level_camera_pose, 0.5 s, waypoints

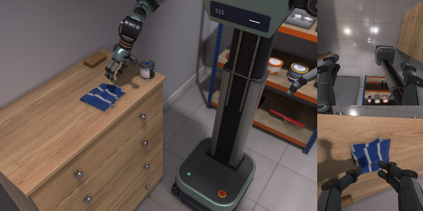R -200 746 986, -38 92 -12, -52 -32 -79, 32, tips 0 -25 145, 12 24 147, -12 24 147. L 396 477 513, 0 100 0, -80 0 60, 126, tips 0 75 145, 12 -74 147, -12 -74 147. Camera 854, -1 68 73, 100 1 0
R450687496462592488448468421032t500500500i500500500m500500500 L599619378500600500420500560126t500500500i500500500m500500500

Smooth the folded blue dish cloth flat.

R447692477457588481451459423032m500501500
